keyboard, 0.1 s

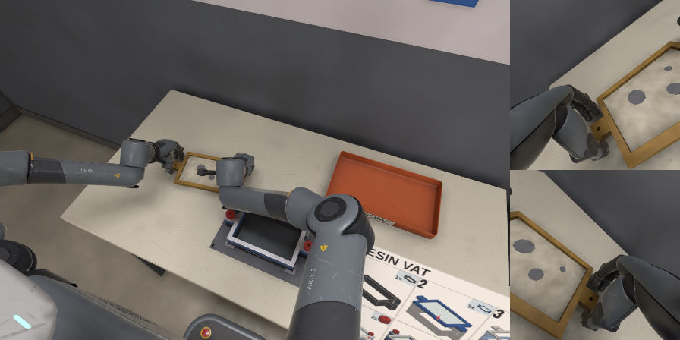R -74 815 515, 0 100 0, 25 0 97, 47, tips 17 15 124, 26 78 125, 6 78 125, -13 40 67. L -307 815 575, 0 100 0, -25 0 -97, 46, tips 16 -15 123, 26 -78 125, 6 -78 124, -13 -40 67. Base. Camera 1699, -3 83 55, 100 3 0

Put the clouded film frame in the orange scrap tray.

R> f2 s1 L> f2 s1 x1
